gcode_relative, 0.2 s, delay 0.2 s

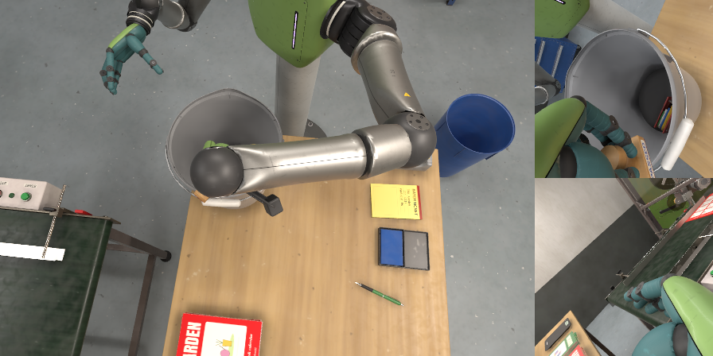R 492 -112 315, 36 91 -21, 93 -35 6, 96, tips 15 -12 123, 21 106 124, 4 106 125, -13 107 122, -28 104 102. L 548 233 353, 42 -18 -89, 87 36 34, 12, tips 13 -36 125, 21 -58 125, 4 -67 125, -11 -45 115, -27 -70 109. Camera 631 460 1027, -23 -22 -95, -69 72 0

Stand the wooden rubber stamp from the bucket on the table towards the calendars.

T2 G91 G1 X25.0 Y18.8 Z-28.7 A1.3 B3.6 C7.3 S8.8
T2 M100 (thumb) 1.0 -1.2 -0.9
T2 M100 (index) -1.1 -0.9 0.1
